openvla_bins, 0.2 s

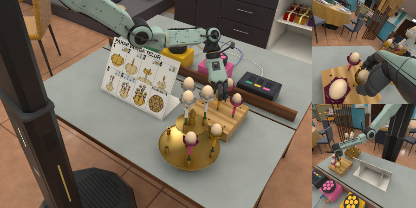R 300 -54 1413, 14 74 65, 4 66 -75, 51, tips 19 20 149, 31 91 150, 8 90 150, -13 49 70. Base. Camera 1060, 0 -75 -66

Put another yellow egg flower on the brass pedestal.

127 127 127 128 128 128 81 128 128 128 128 128 128 128 128 128 128 129 127 128 128 128
